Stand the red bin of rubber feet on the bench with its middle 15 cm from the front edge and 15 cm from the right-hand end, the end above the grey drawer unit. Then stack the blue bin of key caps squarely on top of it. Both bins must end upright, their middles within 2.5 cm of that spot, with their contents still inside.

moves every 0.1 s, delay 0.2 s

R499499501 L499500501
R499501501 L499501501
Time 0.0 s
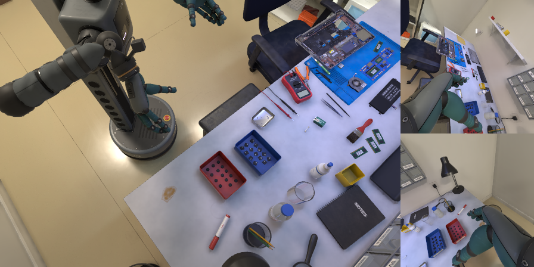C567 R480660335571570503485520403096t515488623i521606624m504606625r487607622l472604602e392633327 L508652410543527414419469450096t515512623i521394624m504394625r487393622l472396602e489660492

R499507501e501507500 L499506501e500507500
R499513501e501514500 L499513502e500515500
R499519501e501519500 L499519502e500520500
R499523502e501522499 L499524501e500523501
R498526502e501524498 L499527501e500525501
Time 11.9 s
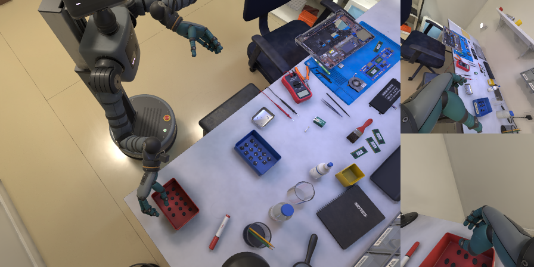C567 R468731276548562438431482429033t515522624i522571626m504570625r488566621l473568609e421755349 L508687410543527414419470450096t515512623i521394624m504394625r487393622l472396602e489695492

R546495520501500499500i499500500e535490502
R547498521e535490507
R546499522500500499500e534490510
R545500523500500498500e536492519
R545500525e538492526
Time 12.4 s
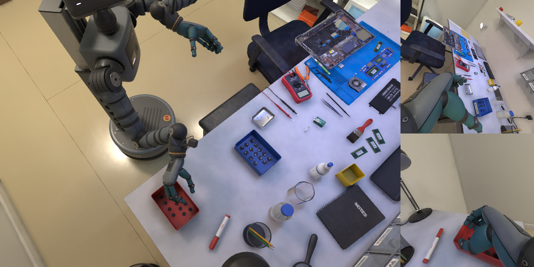C567 R493726288548562438431484430033t515523625i521571626m504571625r487572621l473574609e440749348 L508687410543527414419469450096t515512623i521394624m504394625r487393622l472396602e489695492

R544500529501499499500
R541501532501499499500
R538502534
R536502535500500498500e522486518
R535503537e521485518
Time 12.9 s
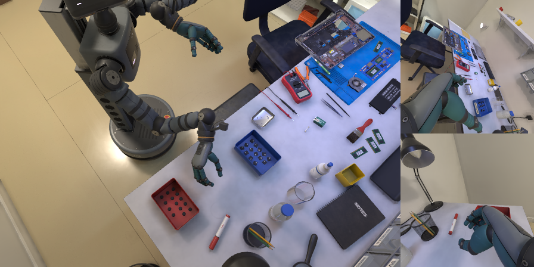C567 R517727303549562439430486430033t515523625i521571626m504571625r487572621l473574609e458744360 L508687410543527414419469450096t515512623i521394624m504394625r487393622l472396602e489695492

R533504539501499499500e521485522
R531504539501499499500
R528503537501500499500
R522502529501500499500
R514501519
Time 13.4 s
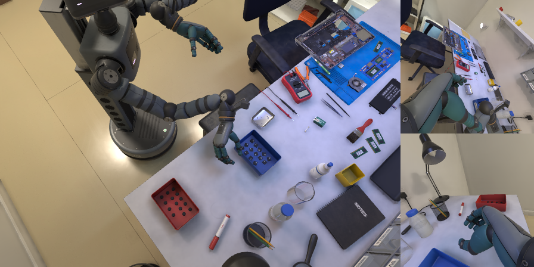C567 R536729324550561439430488430033t515523625i521571626m504571625r487572621l473574609e470736372 L508687410543527414419469450096t515512623i521394624m504394625r487393622l472396602e489695492

R507501510500499499500
R503500505
hold
hold
hold
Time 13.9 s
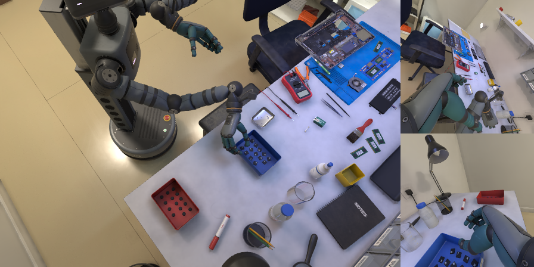C567 R543730332551561440430489429033t515523625i521571626m504571625r487572621l473574609e474730378 L508687410543527414419469450096t515512623i521394624m504394625r487393622l472396602e489695492

hold
hold
R498500500
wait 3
R501505496t500506500i500494500m500495500r500495500l500496500
R505511492
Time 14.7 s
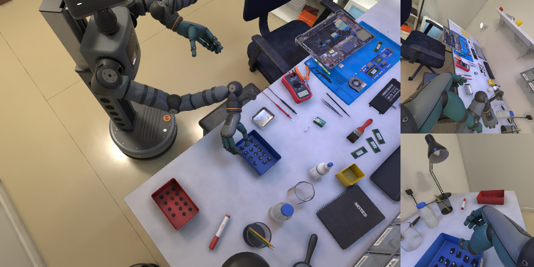C567 R542730332551561440430489429033t515523625i521571626m504571625r487572621l473574609e474731378 L508687410543527414419469450096t515512623i521394624m504394625r487393622l472396602e489695492

R508517489i500494500m500495500r500495500l500496500
R508520488t500505500i500493500m500495500r500495500l500495500
R507521489t500504500i500494500m500495500r500495500l500495500
R506520491t500504500i500493500m500495500r500495500l500495500
R504516494t500505500i500493500m500495500r500495500l500494500
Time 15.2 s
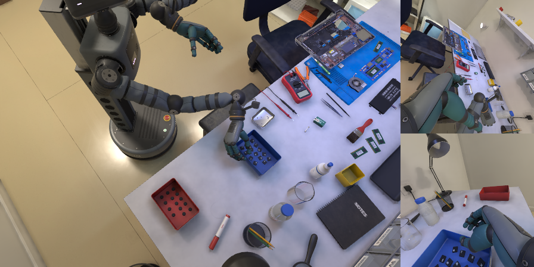C567 R546739326551561440430489429018t515530625i521563626m504564625r487565622l473568610e475729377 L508687410543527414419469450096t515512623i521394624m504394625r487393622l472396602e489695492

R502510497t499505500i500493500m500495500r500495500l500494500
R500505499t499505500i500493499m500495500r500495500l500494500
Rt500505500i500495499m500495500r500495500l500494500
Rt500505500i500498500m500495500r500495500l500494500
Rt500500499m500495500r500495500l500495500
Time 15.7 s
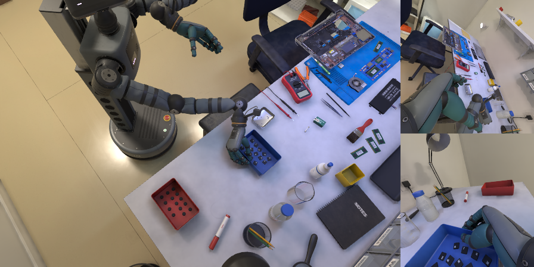C567 R549746324551561440430489429003t515536625i521553626m504557625r487557622l472559610e476727376 L508687410543527414419469450096t515512623i521394624m504394625r487393622l472396602e489695492

Rt501509497i500494498m500499499r500493500l500494500
Rt503524490i499485493m501496497
Rt505537480i498478489m501493495
Rt505539477i498476487m501492495r502494497
Rt505538478i497475487m500491495r502492496l500499499
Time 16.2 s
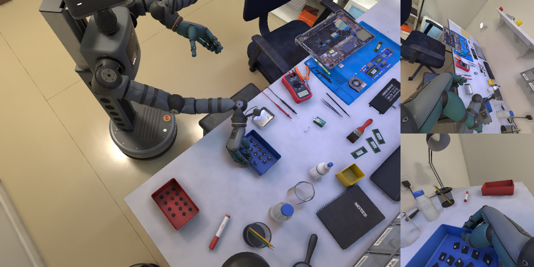C567 R549746324551561440430489429000t515540624i521553626m504552624r487550622l472551610e476727376 L508687410543527414419469450096t515512623i521394624m504394625r487393622l472396602e489695492

R498497500t505537479
R498492500r501493497
R498485500i497475487m502492496
R498476501
R498469501
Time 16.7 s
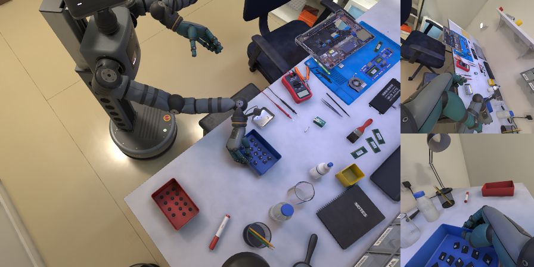C567 R549744324551561440430489429000t516540624i522553626m503551624r487549622l472549609e476727376 L508687410543527414419469450096t515512623i521394624m504394625r487393622l472396602e489695492

R498471500
R498479500500501500500
R499488501
hold
R498499501
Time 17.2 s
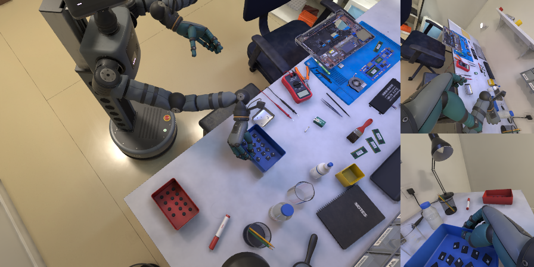C567 R549731324551561439430489430000t516541624i521553626m505551624r487548622l472549609e478723376 L508687410543527414419469450096t515512623i521394624m504394625r487393622l472396602e489695492

hold
R496499499
R489497495t504537479r502493496
R480495489
R469493482
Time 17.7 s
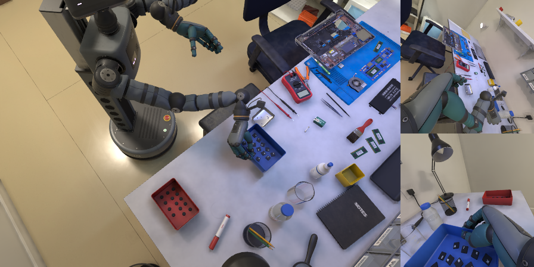C567 R548730323551561439430488430000t516541624i521553626m505551624r487548622l472549609e478722376 L508687410543527414419469450096t515512623i521394624m504394625r487393622l472396602e489695492

R461492478
R458491476499501501500
R458491475
R457492475e479519486
R456494475e479518488
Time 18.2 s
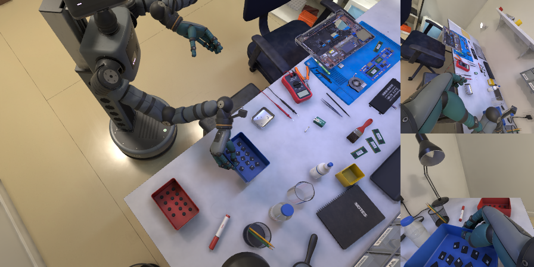C567 R530726312550562439430487430000t516540624i521553626m505551624r488548621l472549609e468736367 L508687410543527414419470450096t515512623i521394624m504394625r487393622l472396602e489695492

R457496475e480516492
R457498475e481515495
R456499475499501500500e479514492
R456499475
R457499475
